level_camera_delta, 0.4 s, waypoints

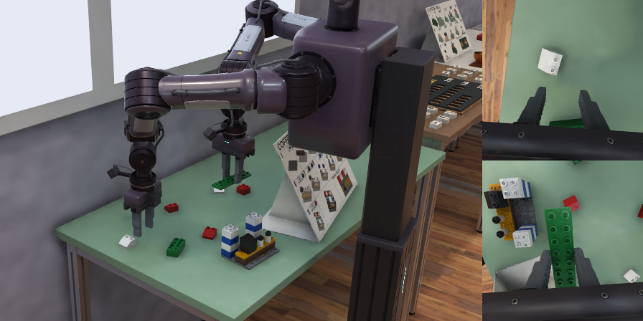R 3 744 1597, -1 100 0, -77 0 64, 31. L -227 863 1515, -2 100 1, 43 0 90, 45. Base. Camera 917, 1 40 92, 100 -4 0

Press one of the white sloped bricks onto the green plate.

R528523418500496499469 L455511494499524499500 B500500500
